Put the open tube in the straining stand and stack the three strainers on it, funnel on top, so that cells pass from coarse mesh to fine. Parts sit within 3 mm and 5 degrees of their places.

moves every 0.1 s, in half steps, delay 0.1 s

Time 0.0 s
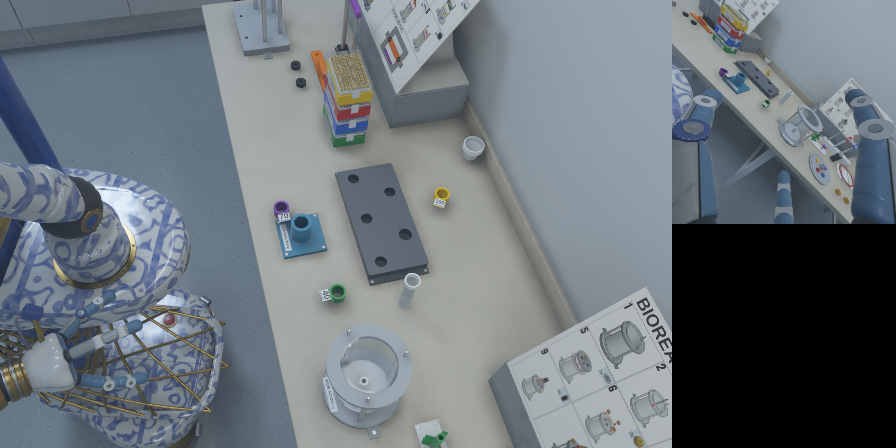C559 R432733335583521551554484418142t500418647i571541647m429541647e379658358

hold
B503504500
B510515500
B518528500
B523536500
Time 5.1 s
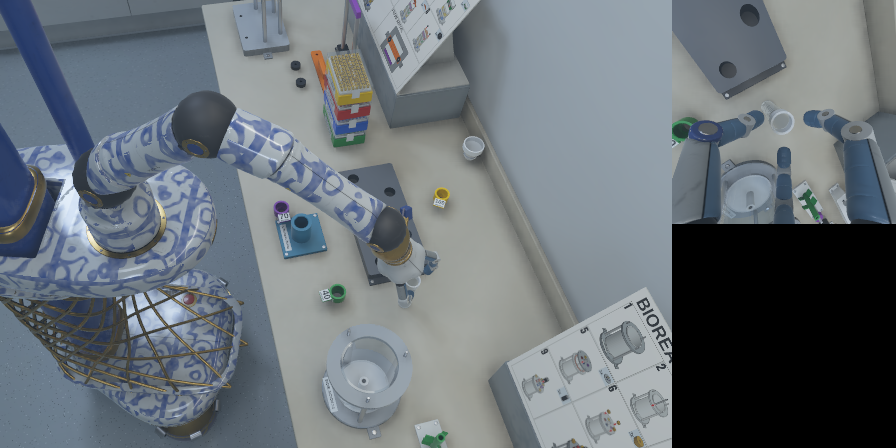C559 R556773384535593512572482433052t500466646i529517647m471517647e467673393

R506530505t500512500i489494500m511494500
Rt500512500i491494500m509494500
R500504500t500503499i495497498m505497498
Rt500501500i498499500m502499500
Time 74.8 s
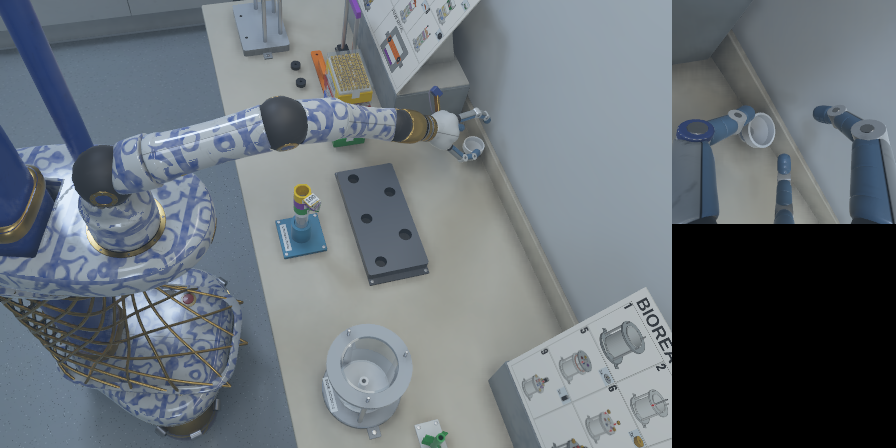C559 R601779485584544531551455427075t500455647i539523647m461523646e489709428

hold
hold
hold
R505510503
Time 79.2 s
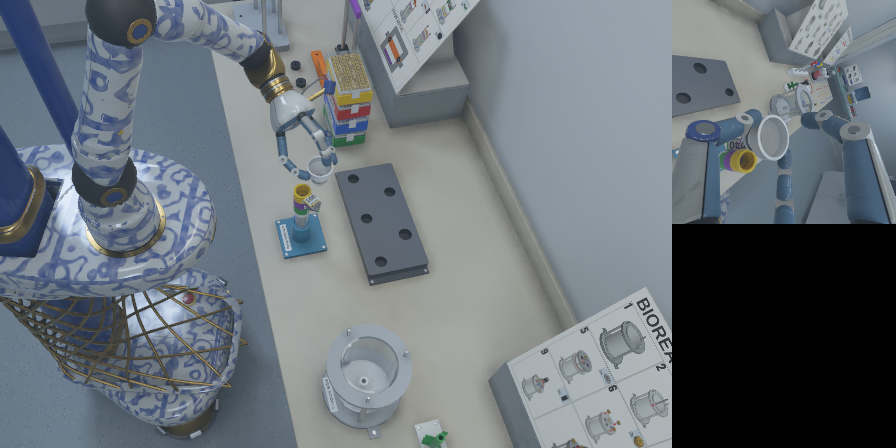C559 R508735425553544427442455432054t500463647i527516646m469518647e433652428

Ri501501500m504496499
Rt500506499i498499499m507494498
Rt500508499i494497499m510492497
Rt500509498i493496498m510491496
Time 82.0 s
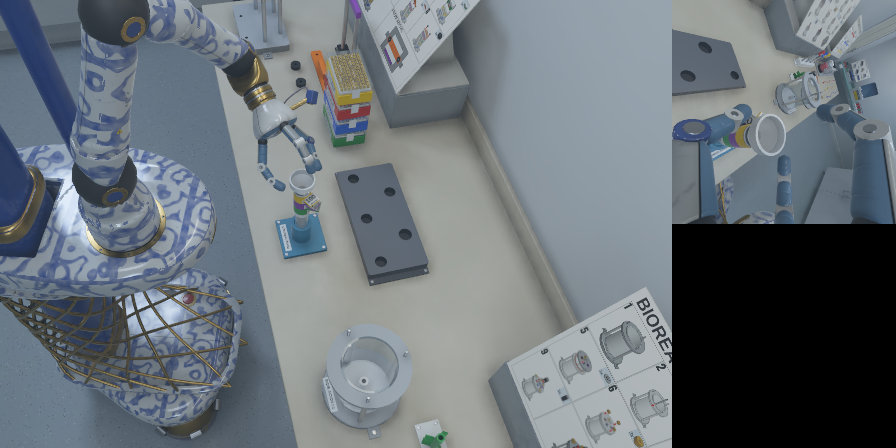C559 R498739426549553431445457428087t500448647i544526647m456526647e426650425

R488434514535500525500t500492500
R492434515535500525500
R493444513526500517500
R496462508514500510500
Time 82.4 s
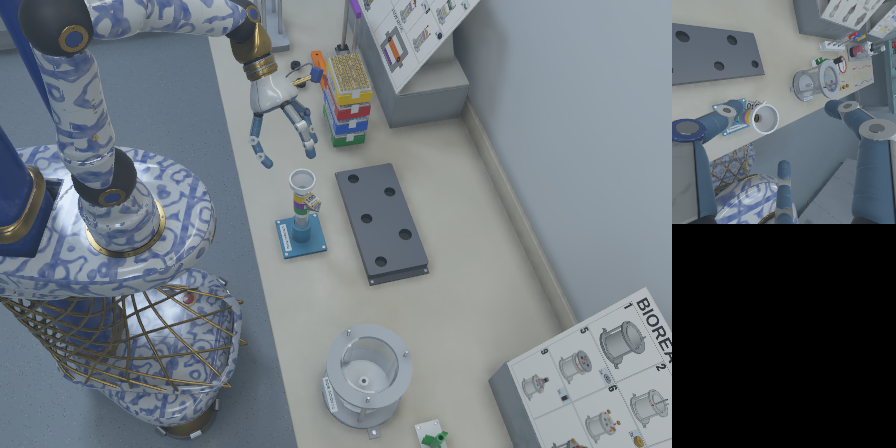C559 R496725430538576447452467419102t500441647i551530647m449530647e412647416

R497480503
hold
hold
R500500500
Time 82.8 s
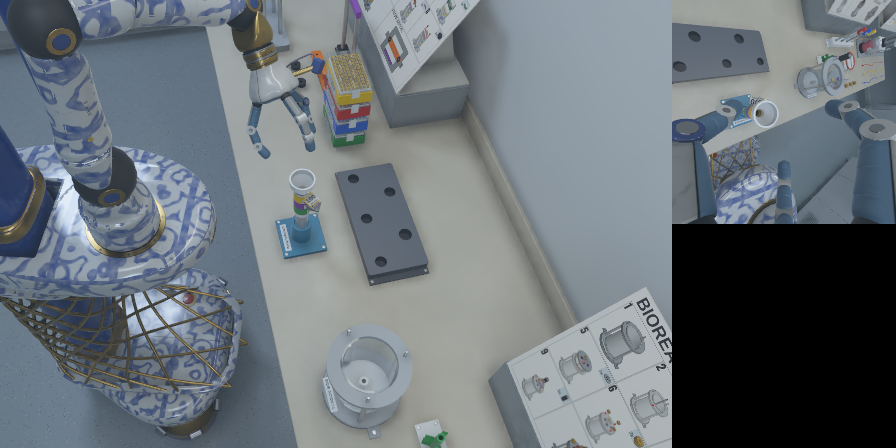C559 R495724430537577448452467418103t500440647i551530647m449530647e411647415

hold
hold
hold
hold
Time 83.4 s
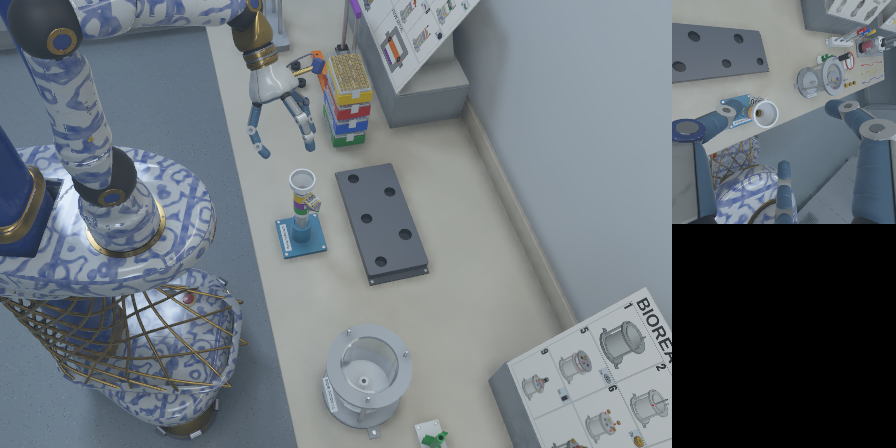C559 R495724430537577448452467418103t500440647i551530647m449530647e411647415

done
